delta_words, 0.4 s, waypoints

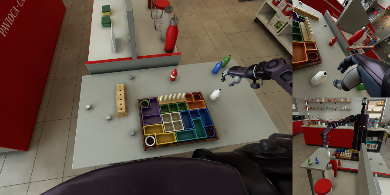R 410 559 397, 0 100 0, -63 0 78, 26, tips 13 20 104, 20 59 105, 5 58 105, -9 33 56, -18 33 50. Base. Camera 700, 0 88 48, 100 0 0

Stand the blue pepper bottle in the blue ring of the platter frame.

R right 1 down 1 tipaway 0 open 1t500500500i500500500m500501501r500500500l500500500 B489453542
